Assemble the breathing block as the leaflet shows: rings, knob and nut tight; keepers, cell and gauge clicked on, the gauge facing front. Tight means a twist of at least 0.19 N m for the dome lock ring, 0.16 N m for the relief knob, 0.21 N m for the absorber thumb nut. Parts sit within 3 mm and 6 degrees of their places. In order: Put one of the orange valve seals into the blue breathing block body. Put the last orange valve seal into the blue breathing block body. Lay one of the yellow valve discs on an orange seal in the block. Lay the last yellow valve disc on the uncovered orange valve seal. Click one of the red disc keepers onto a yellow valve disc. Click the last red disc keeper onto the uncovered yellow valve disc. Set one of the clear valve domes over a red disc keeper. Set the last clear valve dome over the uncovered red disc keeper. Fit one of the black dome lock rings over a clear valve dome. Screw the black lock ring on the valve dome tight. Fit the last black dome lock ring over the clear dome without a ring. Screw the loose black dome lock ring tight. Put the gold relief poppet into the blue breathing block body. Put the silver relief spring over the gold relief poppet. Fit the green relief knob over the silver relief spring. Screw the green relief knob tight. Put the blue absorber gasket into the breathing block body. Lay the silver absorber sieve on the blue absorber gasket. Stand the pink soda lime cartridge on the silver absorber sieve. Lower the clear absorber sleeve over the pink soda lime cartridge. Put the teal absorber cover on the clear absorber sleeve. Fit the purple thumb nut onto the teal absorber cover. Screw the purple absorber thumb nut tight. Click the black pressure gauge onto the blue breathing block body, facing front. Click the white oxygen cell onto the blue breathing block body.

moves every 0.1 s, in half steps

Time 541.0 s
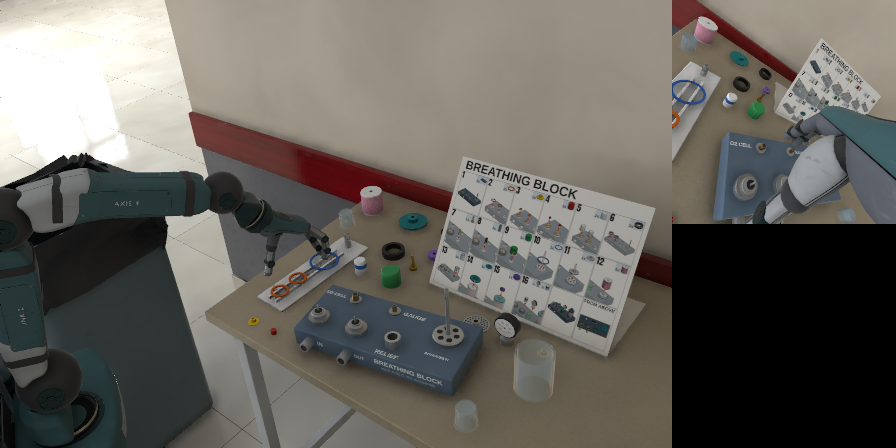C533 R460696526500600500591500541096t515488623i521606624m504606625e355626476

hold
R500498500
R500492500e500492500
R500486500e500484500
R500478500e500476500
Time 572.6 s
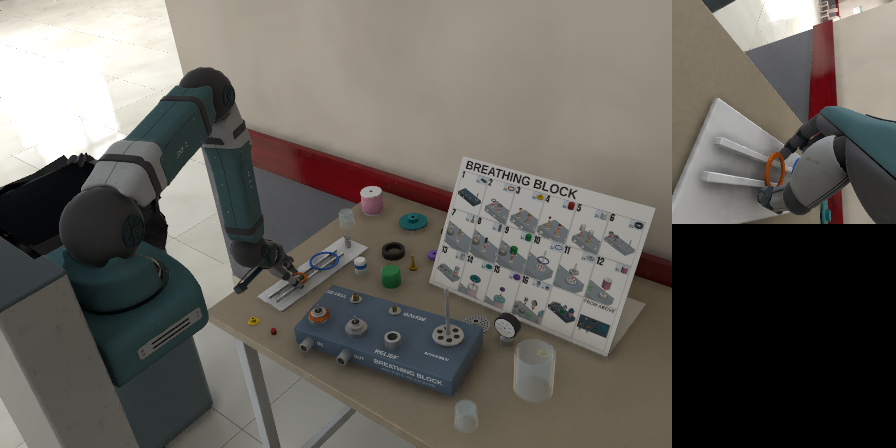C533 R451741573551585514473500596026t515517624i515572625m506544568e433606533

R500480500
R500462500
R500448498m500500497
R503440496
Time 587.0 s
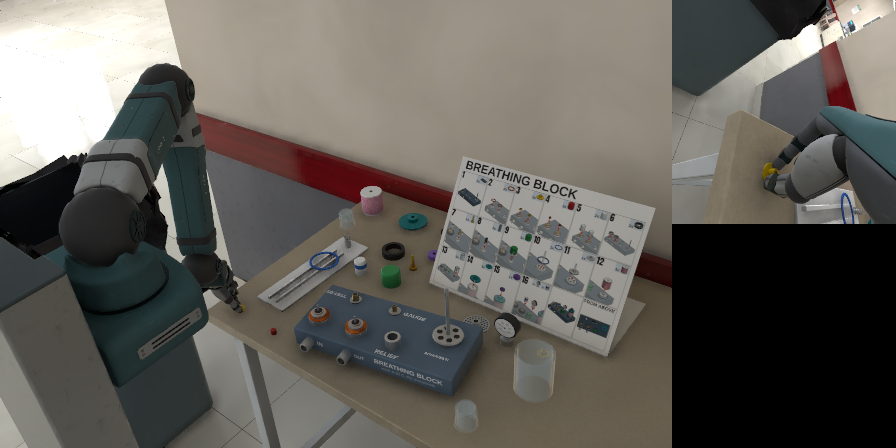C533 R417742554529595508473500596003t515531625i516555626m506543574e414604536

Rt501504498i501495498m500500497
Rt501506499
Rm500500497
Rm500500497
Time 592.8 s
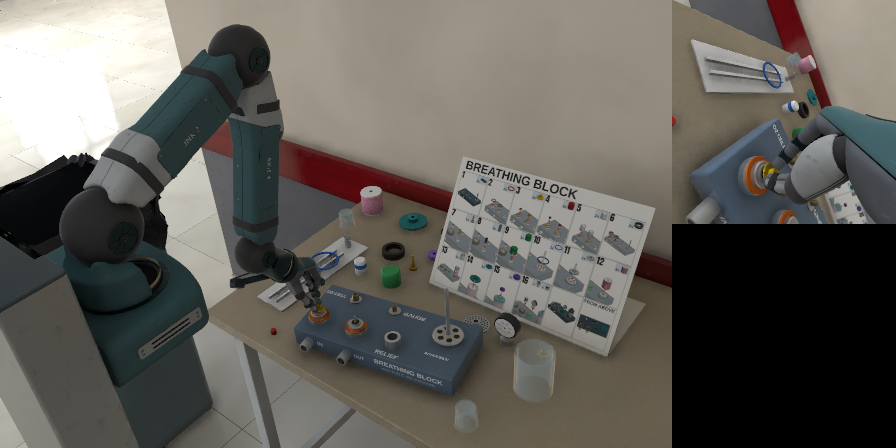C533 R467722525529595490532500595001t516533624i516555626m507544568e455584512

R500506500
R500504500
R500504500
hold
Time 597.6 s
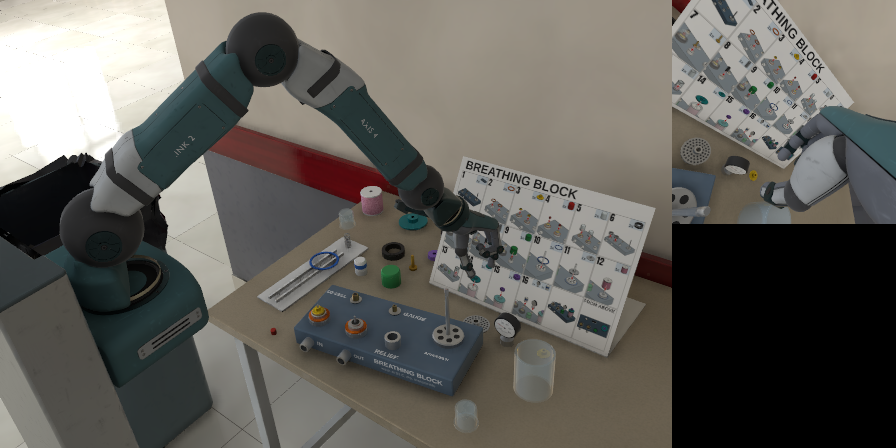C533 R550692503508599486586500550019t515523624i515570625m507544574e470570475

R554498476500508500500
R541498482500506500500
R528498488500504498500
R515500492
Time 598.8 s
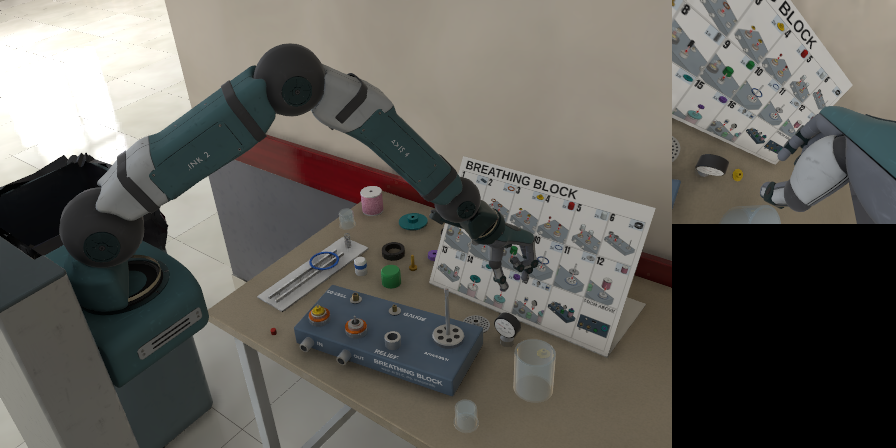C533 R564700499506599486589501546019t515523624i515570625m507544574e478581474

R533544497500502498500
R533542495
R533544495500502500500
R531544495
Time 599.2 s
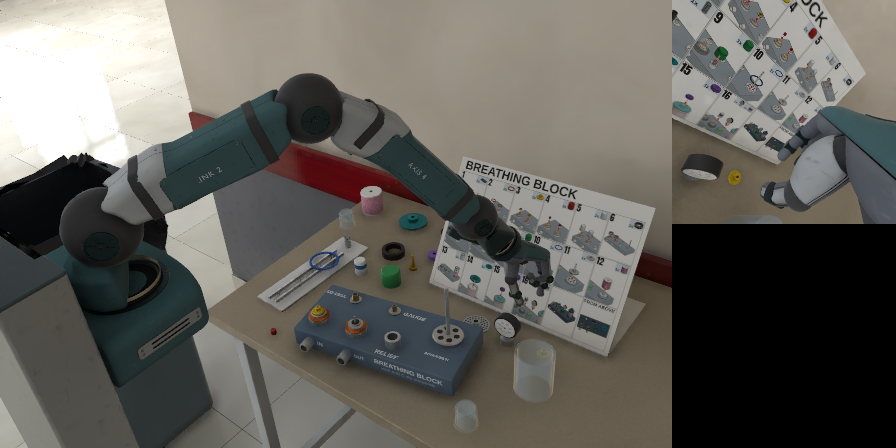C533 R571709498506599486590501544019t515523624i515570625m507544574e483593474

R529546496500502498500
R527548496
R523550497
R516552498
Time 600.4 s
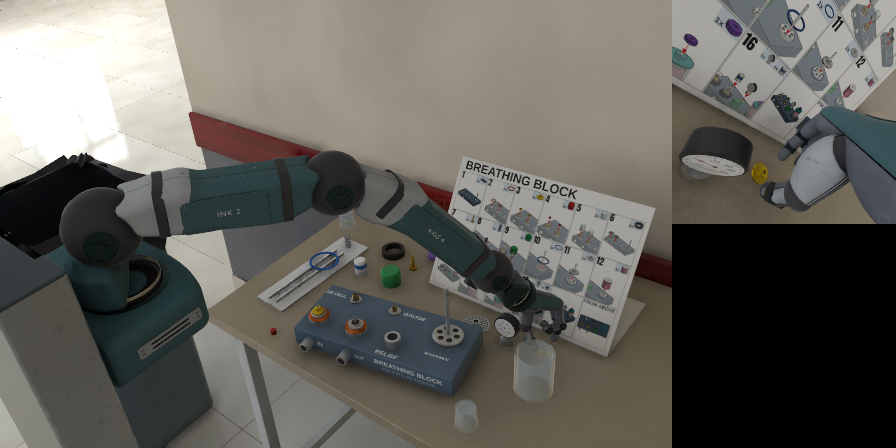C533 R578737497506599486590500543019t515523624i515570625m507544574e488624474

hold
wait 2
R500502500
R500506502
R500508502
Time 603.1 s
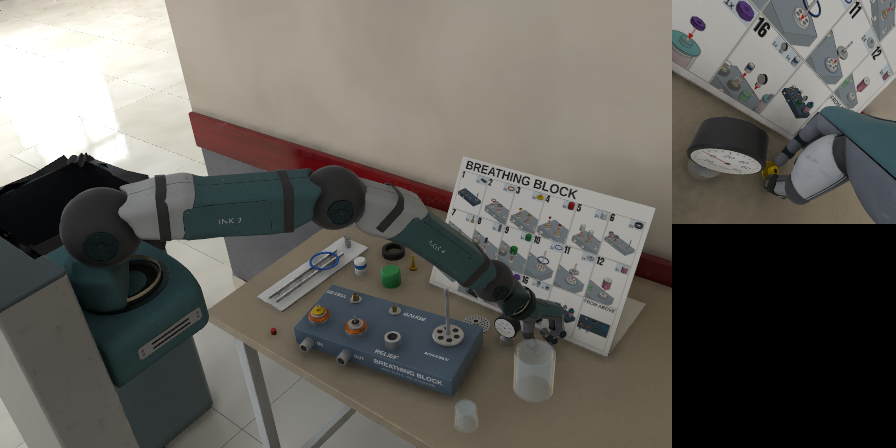C533 R578742498506599486590500543006t515532624i516561625m506544574e487630474

Rt500503500i501496500
Rt500503500i501496500
Rt500502500i500499500
Rt500503499i500497499
Rt500506498i500494498m500500497
Ri501494498
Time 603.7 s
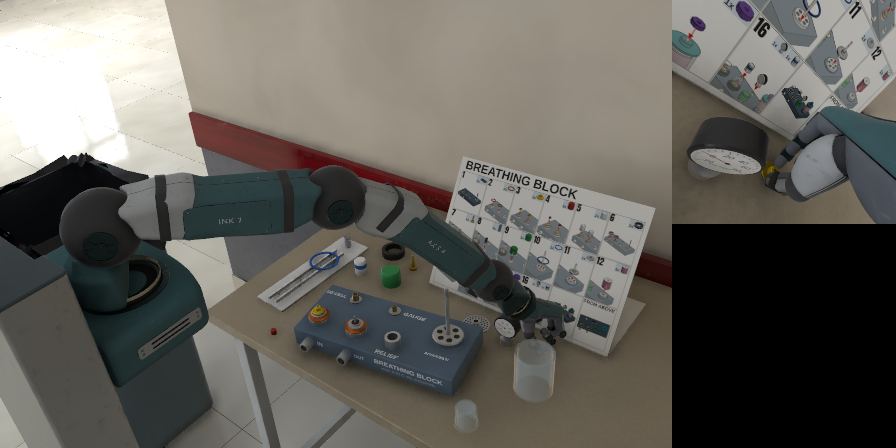C533 R578742498506599486590500543001t515535624i516558625m506544574e487630474

Rt500506498i501493498m500500497
Rm500500497
R500498500i501494498m500500497
R500494500t501506499m500500497
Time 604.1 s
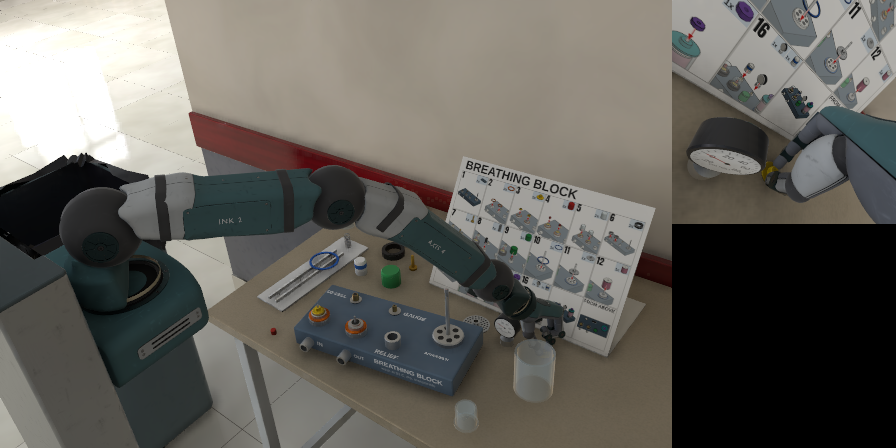C533 R578742498506599486590500543000t515535624i516557625m507544569e487630474

R500490500
R500488500m500500497
R500478500t500501500i500499500m500500497
R500466500t500502500i500498500
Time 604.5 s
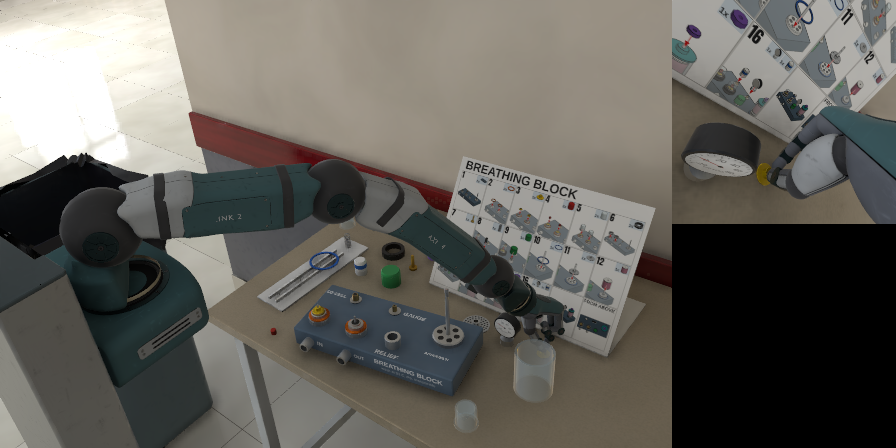C533 R578739498507599486590500543000t516540623i517552624m507544566e487627474

R500508500t500501501i500501502m500499508
Ri500500501
Rt499503501i500498501
Rt500501500i500498500
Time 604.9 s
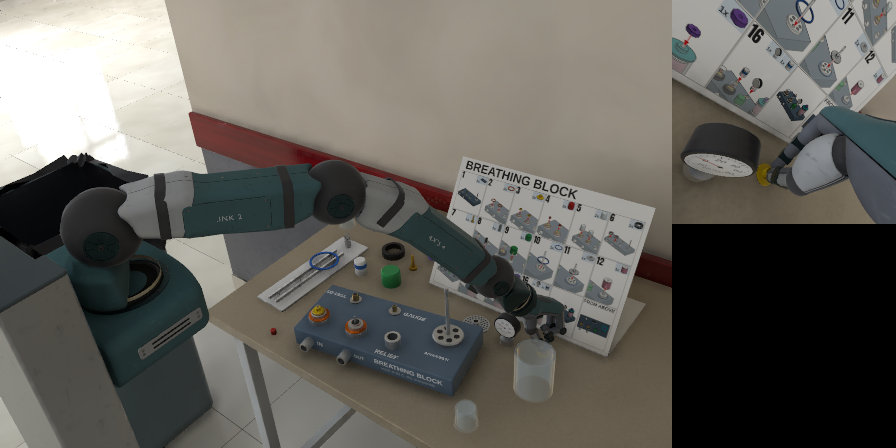C533 R579740498506599486590500543000t515540624i517553626m507543574e487628474

Rt500505498i501495498m500500499
Rt501505498i501494498
Rt500499499i500501499
Rt500489500i499512500m500500501
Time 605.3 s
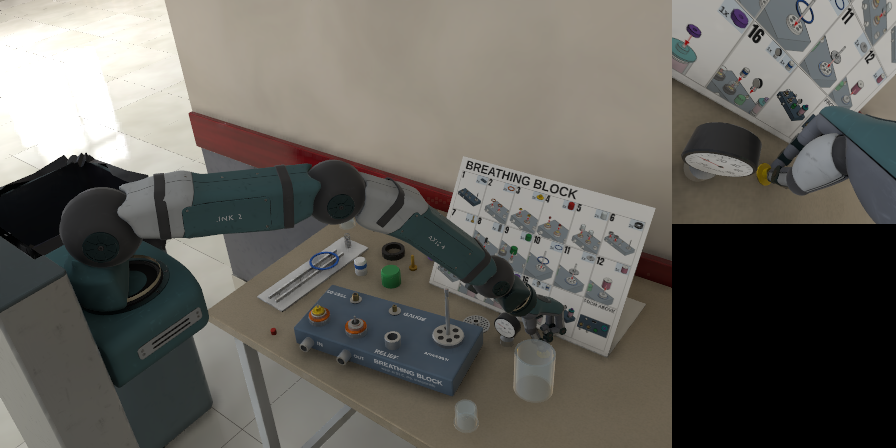C533 R578740498506599486590500543000t515541624i517552625m507543573e487628474

Rt500484500i499517500
hold
Ri499509500
hold
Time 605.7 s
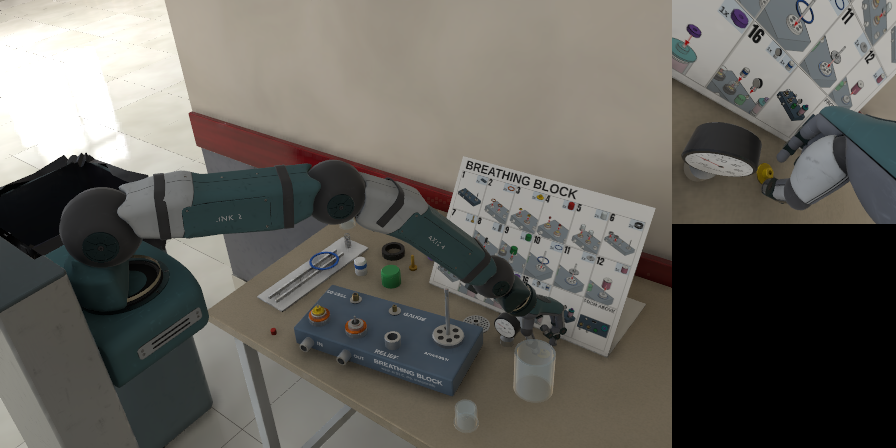C533 R578740498506599486590500543014t515526624i516567625m507543574e487628474

hold
hold
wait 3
R498504500
R496506501
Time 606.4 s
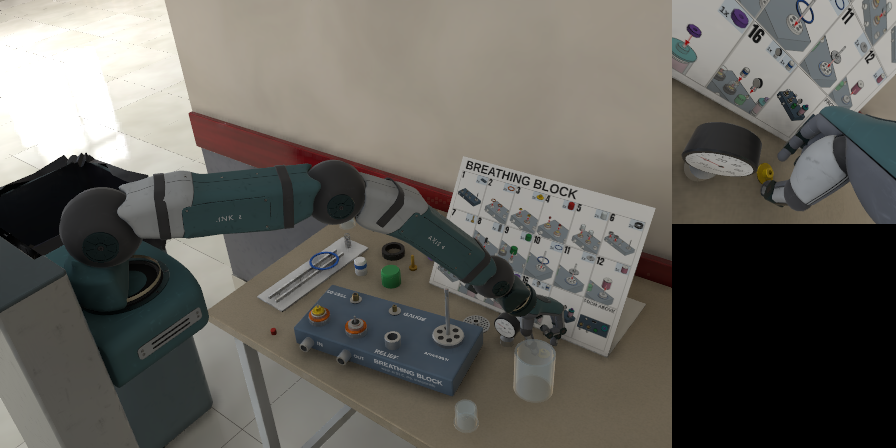C533 R578740498506599486590500543017t515524624i515569625m507543574e487628474

R496508501
R498508500
R500508500
R500506500
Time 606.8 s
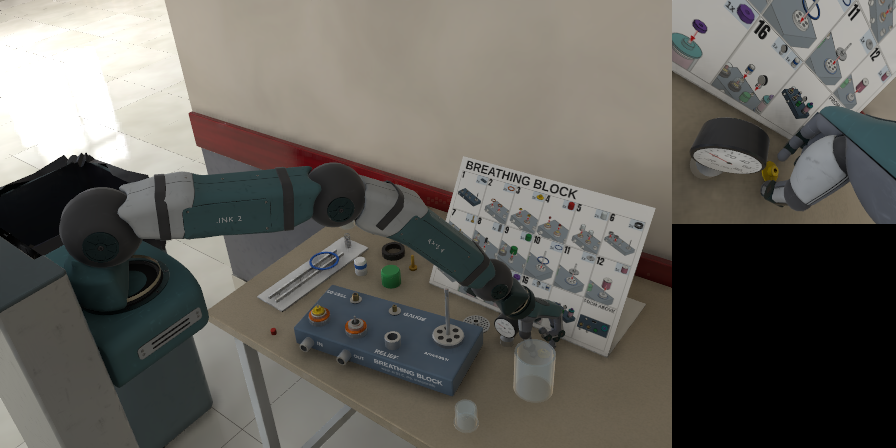C533 R578742498506599486590500543017t515524624i515569625m507543574e487629474

R500504500
R500502500
hold
hold
Rt500504500i500496500
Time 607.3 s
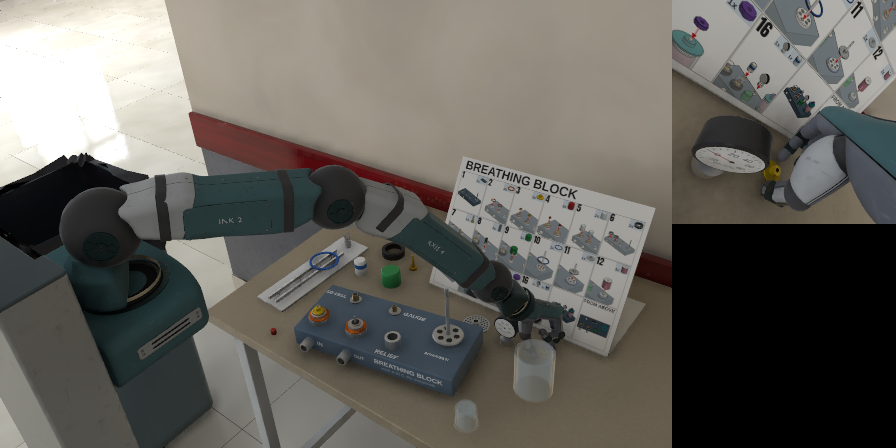C533 R578742498506599486590500543017t515524624i515569625m507543574e487630474

hold
Rt500504500i500496500
Rt500504500i500496500
Ri500496500
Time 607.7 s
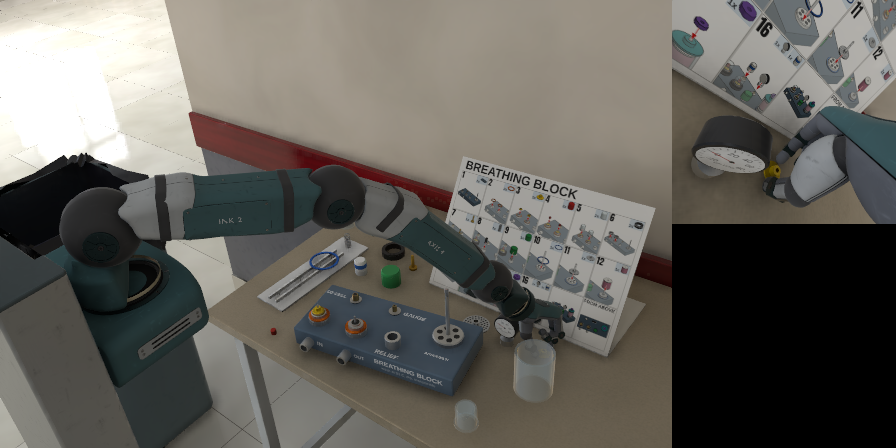C533 R578742498506599486590500543010t515529624i515565625m507543574e487630474

Rt500503500i500496500
Rt500503500i500496500
Rt500503500i501496500
Rt500503500i501495500
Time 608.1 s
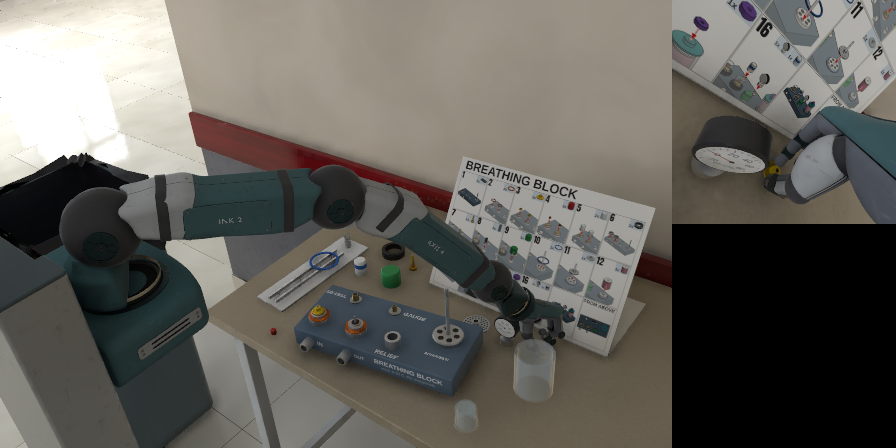C533 R578742498506599486590500543004t516533624i516560625m507543574e487630474

Rt500504500i501495500
Ri500495500
Rt500501499i500498499
Rt500505498i500495498m500500498
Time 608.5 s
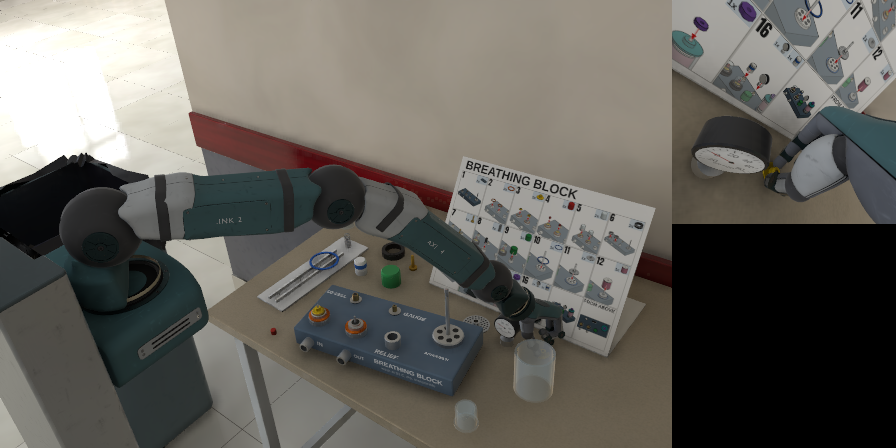C533 R578742498507599486590500543002t515533624i516557626m507543574e487630474

Rt500506498i501494498m500500497
Rt500507498i501494498m500500497
Rm500500497
Rm500500497
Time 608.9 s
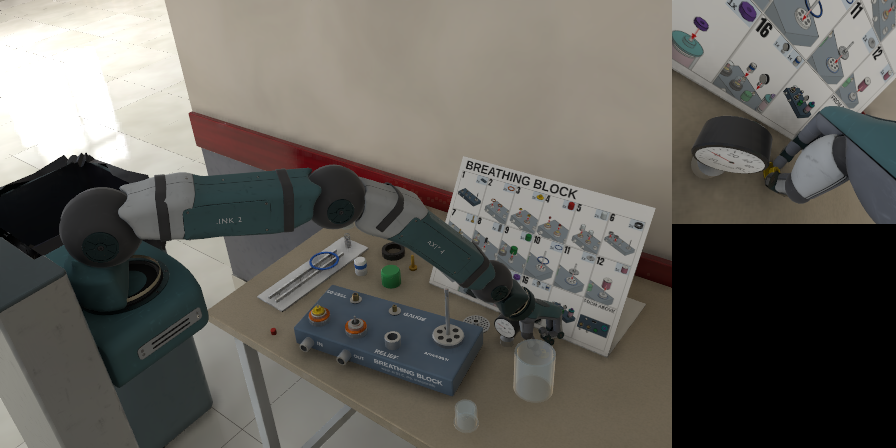C533 R578742498507599486590500543001t515534624i516557625m507543570e487630474

Rt501506499m500500497
hold
Rm500500497
R500498500
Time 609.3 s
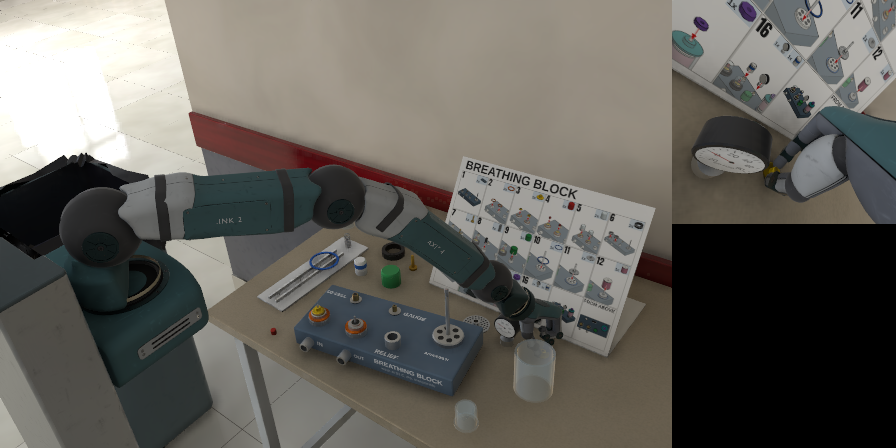C533 R578742498506599486590500543001t515534624i516557625m507544567e487630474

R500496500
R500494500m500501498
R500492500
R500488500
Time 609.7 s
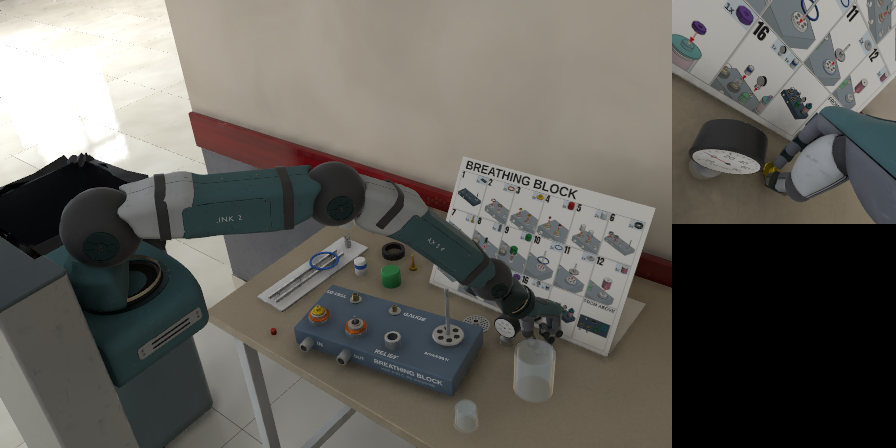C533 R578741498507599486590500543001t515534624i516557625m507544565e487629474

R500484500
R500476500
R500462500
R498448500
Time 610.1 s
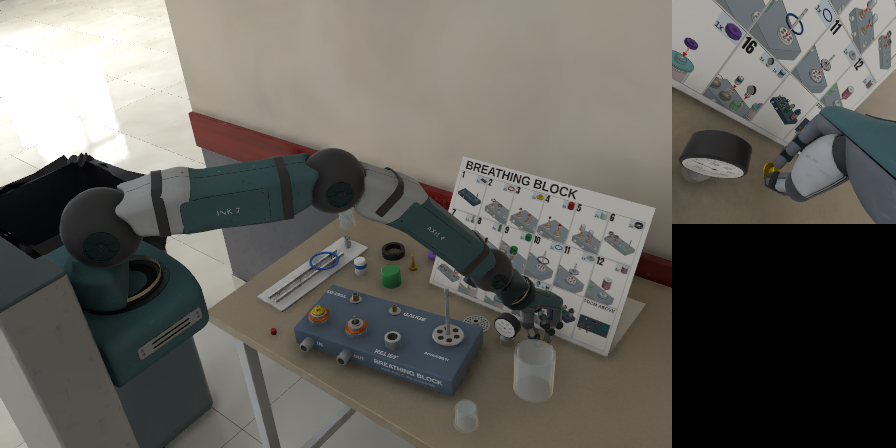C533 R578734498507599486590500543001t515534624i516557625m507545565e488623474

R500436500
R498430502
R496430501
R492432501
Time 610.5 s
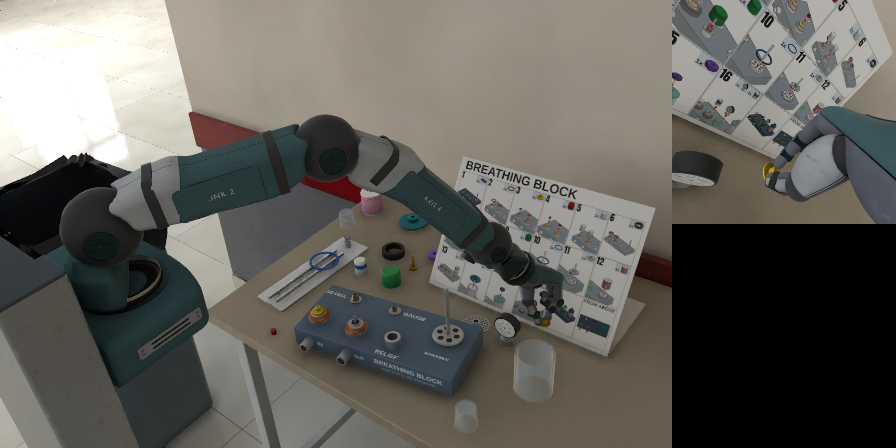C533 R577720498507599486590500543001t515534624i516557625m507545565e487609474

R486434502
R475436506500498502500
R464440509500496502500
R458446510
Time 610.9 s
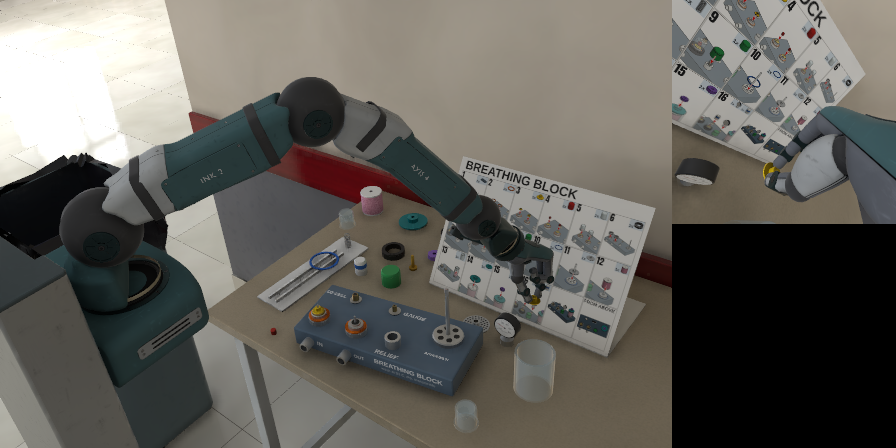C533 R571707499507599486590500545001t515534624i516557625m507545565e483594474

R454448509500496500500
R452452511500496500500
R450454512500496502500
R448460512500496502500
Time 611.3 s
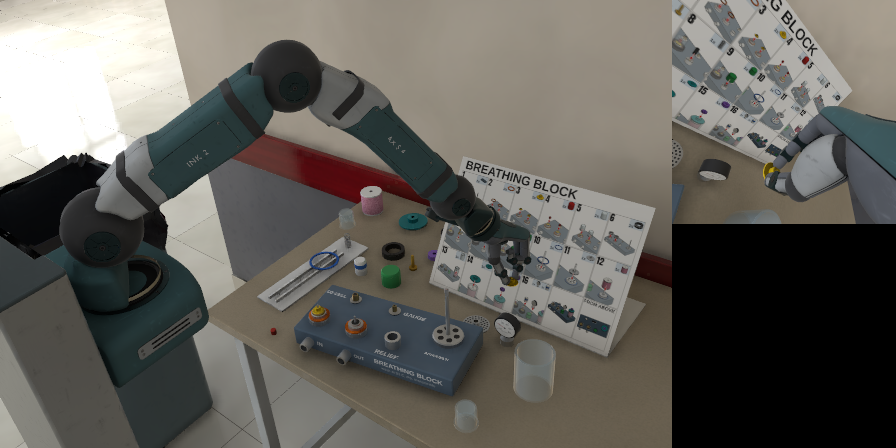C533 R562697501508599487588499547001t515534624i516557625m507545565e477580474

R443466513500494502500
R437476515500494502500
R433486516500494502500
R433494516500494500500
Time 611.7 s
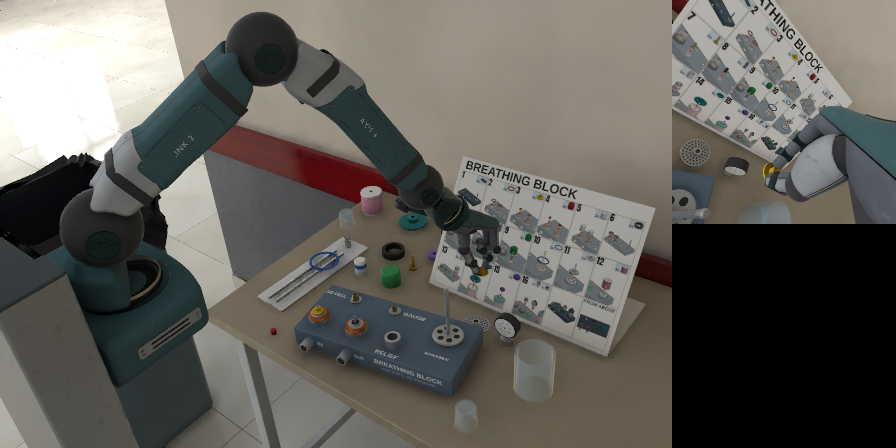C533 R547692504508599487586500551001t515534624i516557625m507545565e470570475

R433498516500494500500
R431500516500492502500
R431500516500492502500
R433500516500492502500
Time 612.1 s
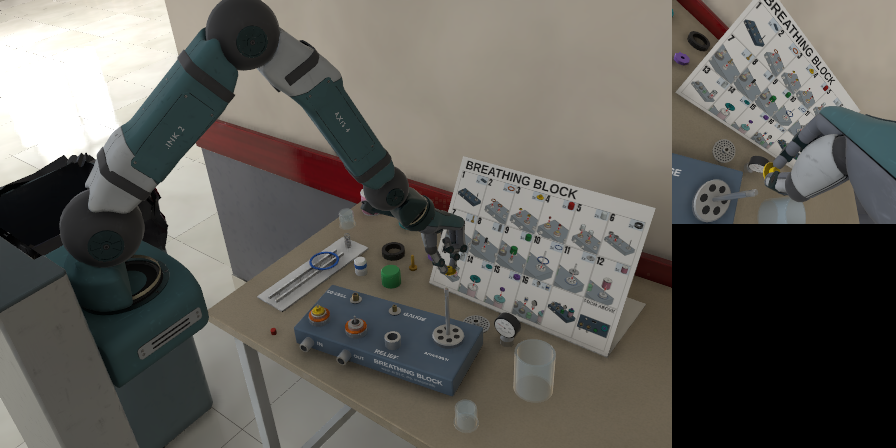C533 R532692506509599487583500556001t515534624i516557625m507545565e464564477

R433502516500492502500
R432504518500492500500
R432506518500492500500
R433510516500492502500
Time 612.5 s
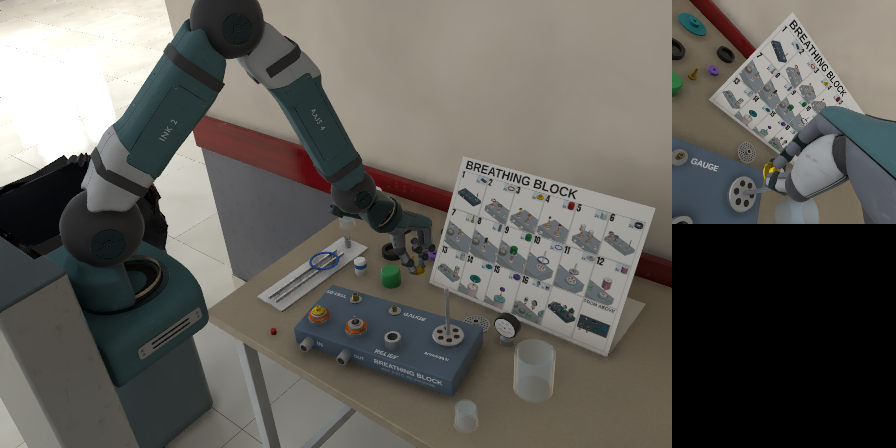C533 R520692509510599488580500560001t515534624i516557625m507545565e459561479

R433518514500492502500t501504499i501497499
R437526513500492500500i500498499m500500501
R438530511500492500500m500499502
R438534509500490500500t500503499i500497499
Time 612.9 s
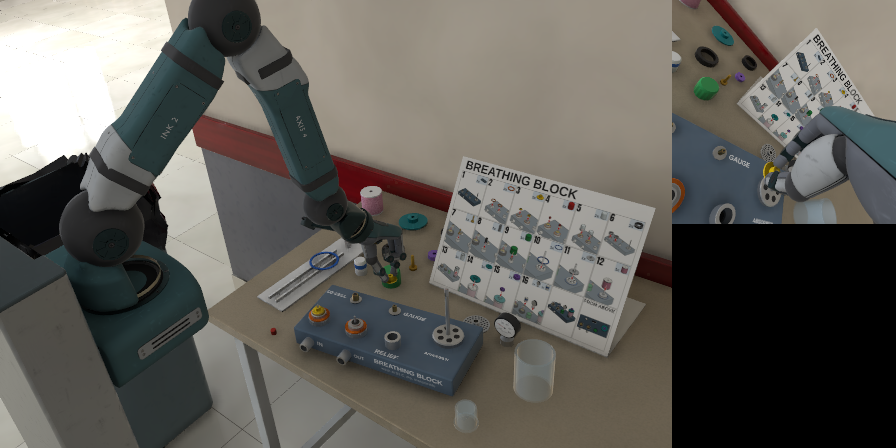C533 R506697511510599488576500565001t516534624i516558625m507544566e458561483

R438536509500490500500m500500502
R440536509500492502500
R440538509500492502500
R442542509500490500500
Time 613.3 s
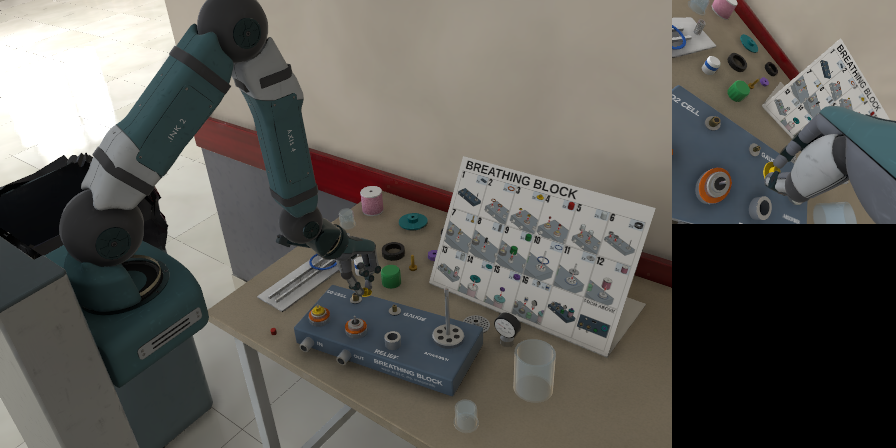C533 R492706512511599489571500571001t515534624i516557625m507544568e459565488

R450546506500492500500
R467548505500494500500
R484546502
R494538501
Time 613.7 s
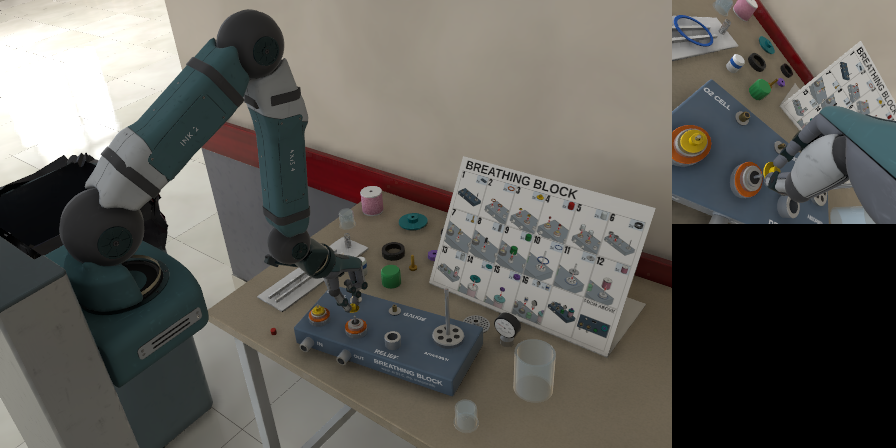C533 R486715513511599489568500573001t515534624i516557625m507544568e463574495

R498526502
R500512502
hold
hold
R502502500
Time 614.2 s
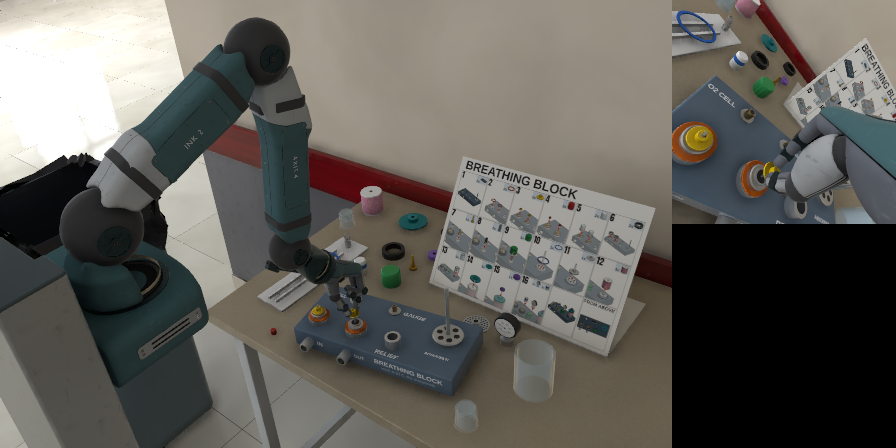C533 R486718513511599490568500573001t515534624i516557625m507544568e465578496

R502504498
R502504498
R504502499
hold
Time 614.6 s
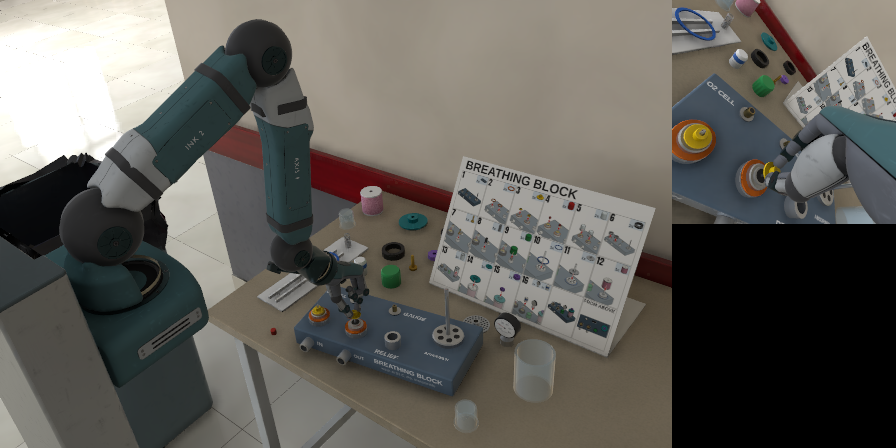C533 R486719513511599489568500573001t515534624i516557625m507544568e465578496

R500500500
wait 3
R500502500
R500504500
R500504500
